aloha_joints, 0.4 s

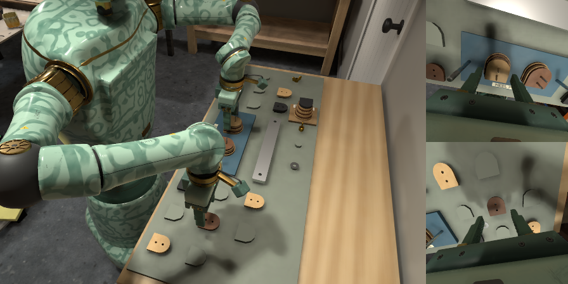R joints 133 57 -126 114 -105 88 -155, 468 -290 69, 0 0 -100, 0 -100 0, 59. L joints 102 22 -90 111 126 -110 124, 434 47 61, 0 0 -100, 0 -100 0, 62. Torso joints 240. Base. Camera 613 -673 686, -22 68 -70, 95 31 0
[1.788, 0.390, -1.569, 1.931, 2.193, -1.916, 2.156, 0.56, 2.317, 0.987, -2.205, 1.997, -1.833, 1.542, -2.705, 0.54, 0.240, 0.000, 0.000, 0.000]

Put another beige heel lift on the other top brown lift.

[1.789, 0.393, -1.569, 1.932, 2.194, -1.916, 2.155, 0.56, 2.317, 0.987, -2.205, 1.997, -1.833, 1.542, -2.705, 0.54, 0.240, 0.000, 0.000, 0.000]
